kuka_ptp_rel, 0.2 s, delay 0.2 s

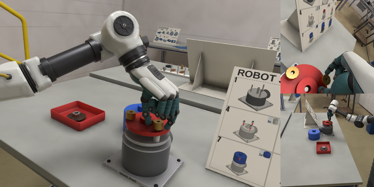R joints 48 41 61 0 -89 50, 499 -665 151, 0 0 -100, 24 -97 0, 18, tips 15 24 125, 15 70 126, 6 44 70, -10 41 61, -21 39 56. Torso joints 337. Base. Camera 80 -902 387, 77 54 -33, 60 -80 8

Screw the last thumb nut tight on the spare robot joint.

PTP_REL {A1 -4.34, A2 6.30, A3 2.78, A4 17.89, A5 6.43, A6 -17.23}
GRIP(18.7)
SET_middle({middle_x 0.1, middle_y -0.2, middle_z 1.4})
SET_ring({ring_x 0.0, ring_y 0.1, ring_z 1.1})
SET_little({little_x -0.4, little_y 0.0, little_z 1.4})
